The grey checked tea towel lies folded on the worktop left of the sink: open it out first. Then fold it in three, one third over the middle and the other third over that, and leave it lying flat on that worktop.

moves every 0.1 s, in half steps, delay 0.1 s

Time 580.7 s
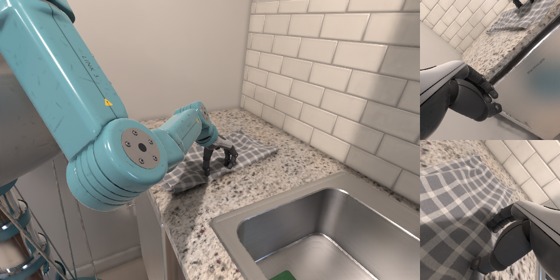C527 R509600395501600501579499561066t515507625i521588625m504587625e472542309 L385594429516598507410518459010t515466624i521441625m504440625e287559393

R511466510499502502500
R526460523t500494500i500505500m500506500
R537464534500502500500t500493500i500507500m500507500
R529478527
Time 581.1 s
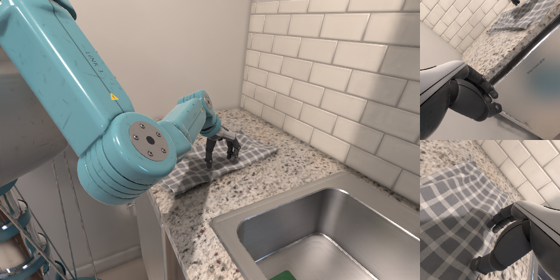C527 R511593397500600501580499560068t515506625i521589625m504588626e475540311 L385594429516598507410518459010t515466624i521441625m504440625e287559393

R511494510500502500500
hold
hold
R500500500
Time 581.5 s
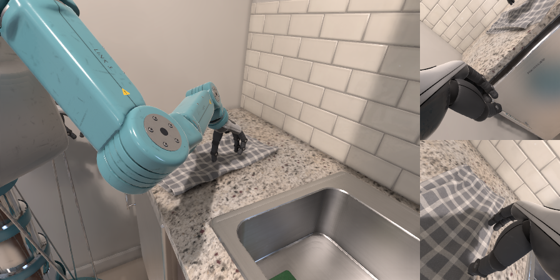C527 R515590401500600501581499559079t515500625i521594625m504594625e478540314 L385594429516598507410518459010t515466624i521441625m504440625e287559393

hold
R500504500
R500508500
R500508500
